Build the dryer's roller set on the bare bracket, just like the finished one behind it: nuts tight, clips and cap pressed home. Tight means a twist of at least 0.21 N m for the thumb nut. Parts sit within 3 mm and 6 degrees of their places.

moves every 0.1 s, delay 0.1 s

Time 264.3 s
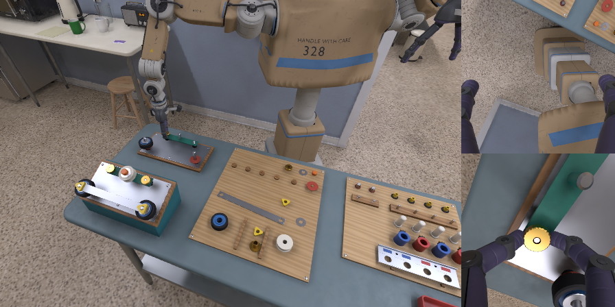C545 R432680458500600500508500400022t500479645i500518646e447561483 L646577423500600500401500489126t500575646i500426647e689511457

R502498502500509500500
R502498502500509500500
R502498502500509500500
R502498502500509500500
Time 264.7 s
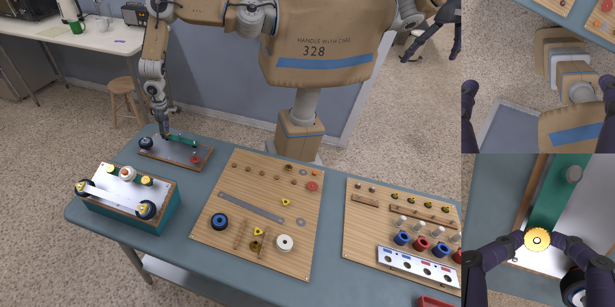C545 R432680458499600500494500400022t500479645i500518646e447561483 L646577423500600500401500489126t500575646i500426647e689511457

R502498501500509500500
R502498501500509500500
R502498501500509500500
R502498501500509500500
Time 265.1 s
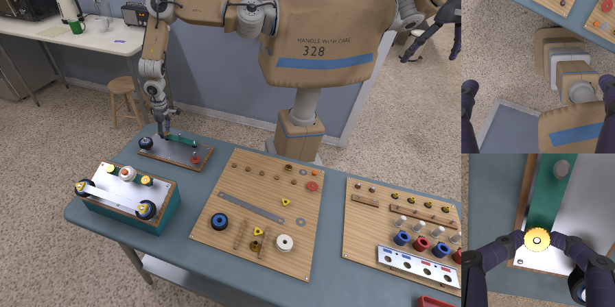C545 R432680458499600500482500402022t500479645i500518646e447561483 L646577423500600500401500489126t500575646i500426647e689511457

R502498501500509499500
R502498501500509499500
R503499502500509500500
R503499502500509500500
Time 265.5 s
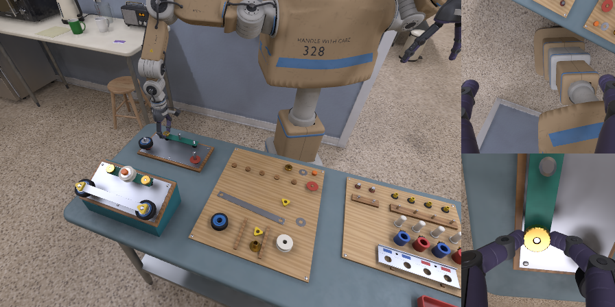C545 R432680458499600500466500406022t500479645i500518646e447562484 L646577423500600500401500489126t500575646i500426647e689511457

R502498501500509500500
R502498501500509500500
R502498501500508500500e500504503
R502498501500505500500
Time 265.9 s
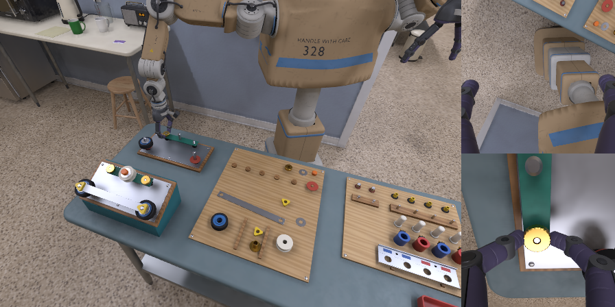C545 R432680458499600500455500411022t500479645i500518646e447562485 L646577423500600500401500489126t500575646i500426647e689511457

hold
hold
R503498502500505499500
R503498502500510499500
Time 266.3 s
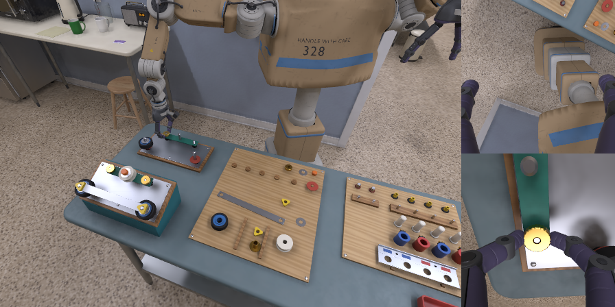C545 R432680458500600500450500414022t500479645i500518646e447563485 L646577423500600500401500489126t500575646i500426647e689511457

R502498502500511500500
R502498501500511500500
R503498501500511500500
R502498501500511500500
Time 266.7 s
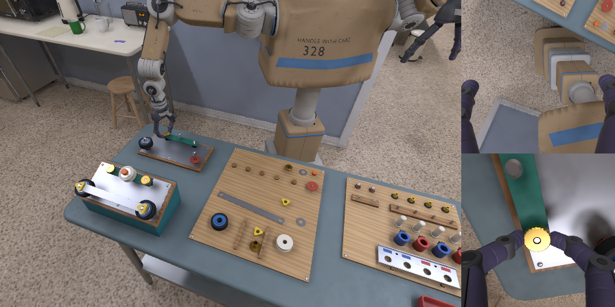C545 R432680458499600500437500422022t500479645i500518646e447563485 L646577423500600500401500489126t500575646i500426647e689511457

R502498501500512500500
R502499501500512500500
R502499501500511500500
R502498501500511499500
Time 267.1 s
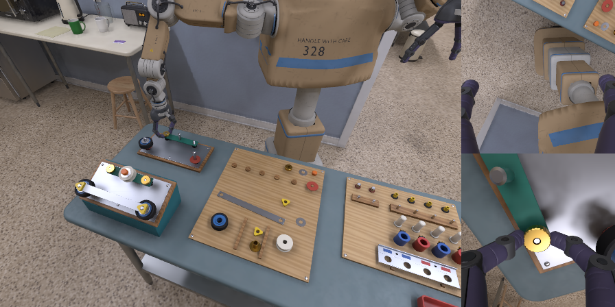C545 R432680458499600500425500434022t500479645i500518646e447563486 L646577423500600500401500489126t500575646i500426647e689511457

R501498502500512499500
R501499502500512500500
R501498503500509500500
R501498503501506500500
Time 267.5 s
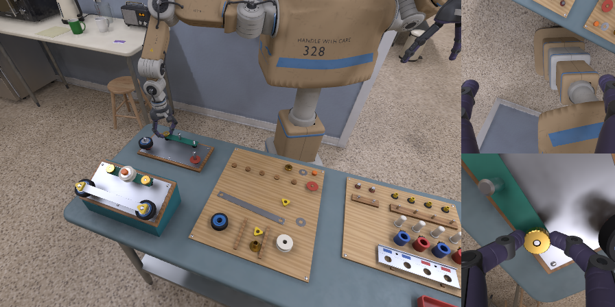C545 R432680458500600499416500446022t500479645i500519647e447564487 L646577423500600500401500489126t500575646i500426647e689511457

R500499503501505500500
R500499503501505500500
R500498504501505500500
R500498504501505500500
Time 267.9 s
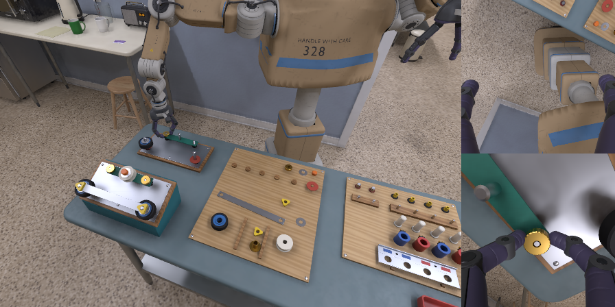C545 R432680457500600499413500451022t500480645i500518647e447564487 L646577423500600500401500489126t500575646i500426647e689511457

R500498505501505500500t500522490i500463478
R500498505501505500500
R500498505501504500500
R500498505501504500500
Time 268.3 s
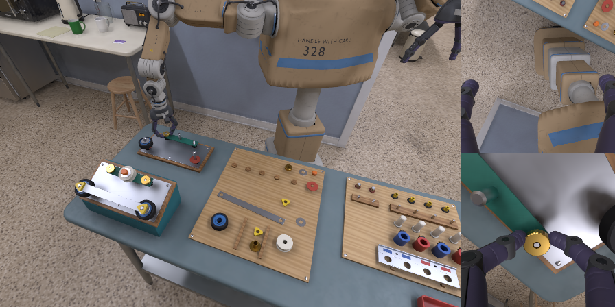C545 R432680457500600499410500457022t500480645i500518646e447564487 L646577423500600500401500489126t500575646i500426647e689511457

R500498506501505500500
R500498506501505500500
R500498506501507500500
R500498506501510500500
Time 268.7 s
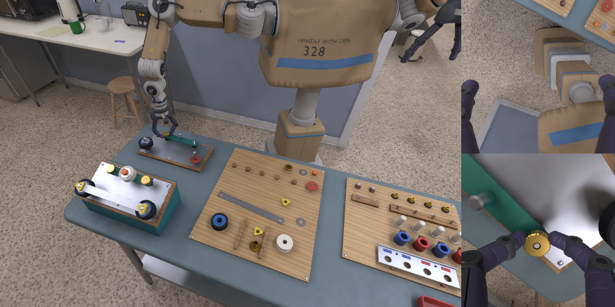C545 R432680457500600499407499463021t500480645i500518646e447564487 L646577423500600500401500489126t500575646i500426647e689511457

R500499507502509500500
R500499508502507500500
R500498508502505500500t500520491i500464479
R500499509502505500500
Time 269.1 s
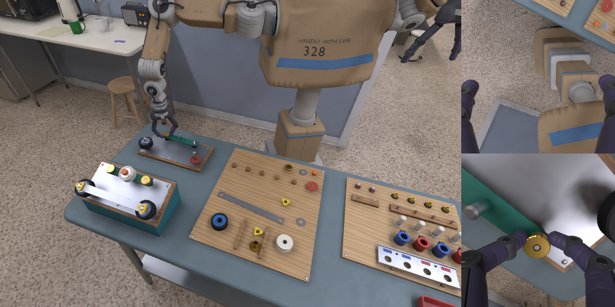C545 R432680456500600499404499472020t500481644i500518646e447565487 L646577422500600500401500489126t500575646i500426647e689511457

R500499509502505500500
R500499509502505499500
R500499510502505499500
R500499510502504500500t500519492i500463478
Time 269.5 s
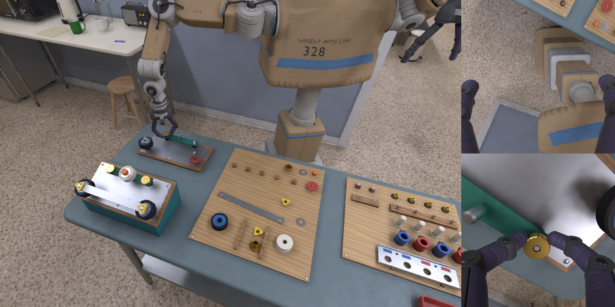C545 R432680456500600498402499479019t500482644i500517646e447565487 L646577423500600500401500489126t500575646i500426647e689511457

R500498510502504500500t500521491i500465481
R500498511502505500500
R500498511502505500500
R500498511502505500500
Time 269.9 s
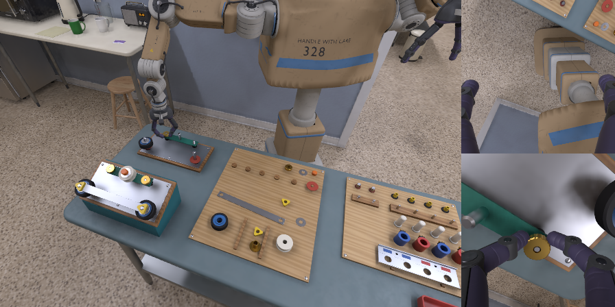C545 R432680456500600498401499483018t500483644i500517646e447565488 L646577423500600500401500489126t500575646i500426647e689511457

hold
hold
R501498502500500500500
hold
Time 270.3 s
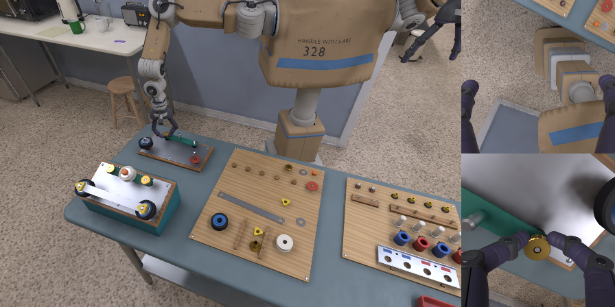C545 R432680454499600496401499485008t500486643i500511644e447565488 L646577423500600500401500489126t500575646i500426647e690511457

Rt500521490i500467481
Rt500516493i500475486
R500498510
Ri500478487
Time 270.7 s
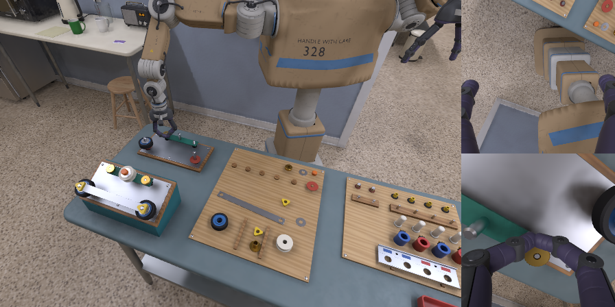C545 R433680453500600496401499485000t500492642i500502641e447565488 L646577422500600500401500489126t500575646i500426647e690511457

Rt500515493
R499498514503501500500t500507496i500488493
R498498518504501500500t500492502i500508502
R498498519504501500500t500482504i500523505
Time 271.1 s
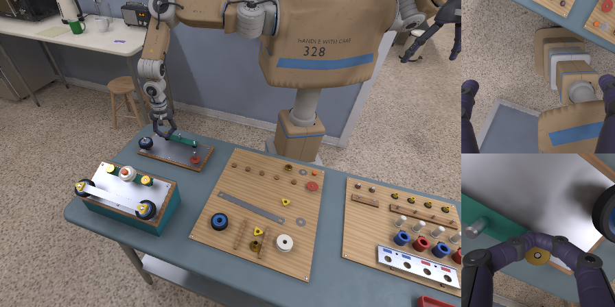C545 R433680454500600498401500485000t500488643i500503642e447565487 L646577422500600500401500489126t500575646i500426647e689511457

Rt500480504i500527505
Rt500486502i500527504
Rt500495500i500517501
Ri500504500
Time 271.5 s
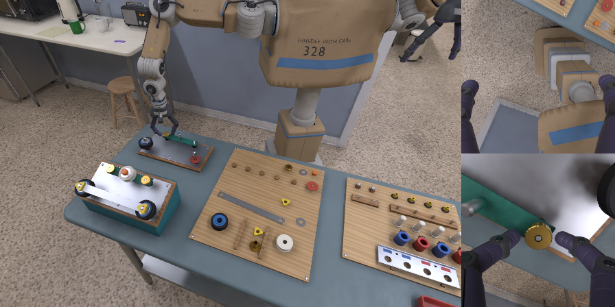C545 R432680460500600500401500487043t500472646i500531647e448564489 L645577424500600500401500489126t500575646i500426647e689511457

R502499497500498500500t500501500i500497500
R501499498500490500500i500494500
R501498501500480500500
R501498502500467501500
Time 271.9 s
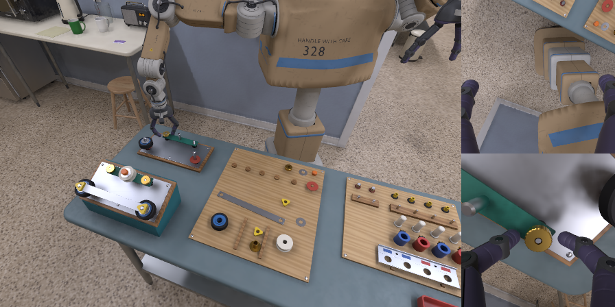C545 R432680458500600500406500465039t500472646i500528647e447564487 L646577423500600500401500489126t500575646i500426647e689511456

R501498502500457501500
R501499501500454500500
R501499500500453500500
R501498501500453500500
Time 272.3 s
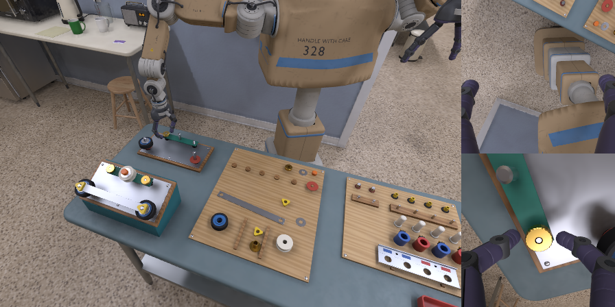C545 R432680458499600500452500412038t500472646i500527647e447562484 L646577423500600500401500489126t500575646i500426647e689511457

R501498501500453500500
R500498501500453500500e500499496
R500498501500453500500
R501499501500452500500
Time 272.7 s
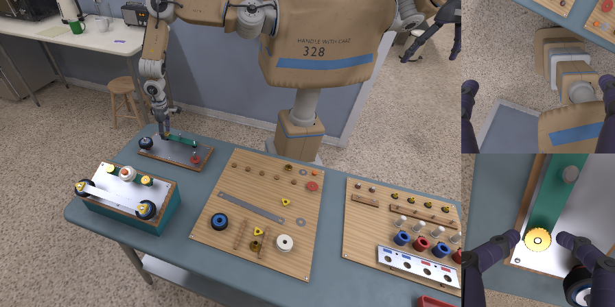C545 R432680459500600500522500402038t500472646i500527647e447561482 L646577423500600500401500489126t500575646i500426647e689511457

R501499502500452500500
R501498501500454500500
R502498501500453500500
R503499504500452500500i500497499
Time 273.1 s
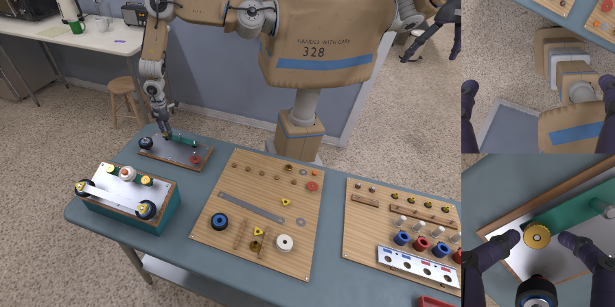C545 R432680458500600500581500441039t500473646i500528647e447559479 L646577423500600500401500489126t500575646i500426647e689511457

R501499502500453500500e499500497
R501499501500453500500
R500499500500453501500
R501499501500452501500
